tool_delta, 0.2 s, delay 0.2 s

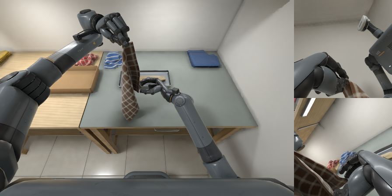R -21 488 419, -98 18 1, 0 -1 100, 36, tips 17 20 124, 26 73 125, 6 73 125, -13 40 67. L -75 236 391, 66 50 -56, -38 87 32, 0, tips 17 -51 120, 25 -60 126, 6 -40 118, -14 -43 57. Base. Head 0 54. Camera 628, 0 81 58, 100 0 0

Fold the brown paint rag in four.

R499500503500500500496t500503500i500496500m500497500r500500500 L500500500t505477486i498524489m500504498r500500500 B500500500
